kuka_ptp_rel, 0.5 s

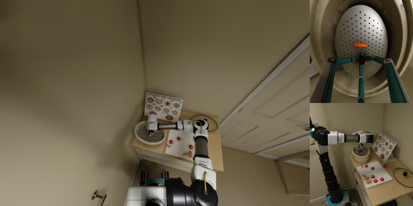R joints 78 22 -104 105 72 -66 -48, 513 67 96, 4 17 -98, -71 70 9, 16, tips 0 -14 198, 11 7 198, -15 8 199. Torso joints 537. Base. Camera 51 -5 1194, 61 0 -79, 0 -100 0

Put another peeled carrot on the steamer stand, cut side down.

PTP_REL {A1 -0.30, A2 -0.06, A3 -0.06, A4 -0.30, A5 -0.23, A6 0.15, A7 -0.13}
GRIP(1.2)
SET_index({index_x 1.0, index_y 0.5, index_z 0.5})
SET_middle({middle_x -1.4, middle_y 1.0, middle_z 1.3})
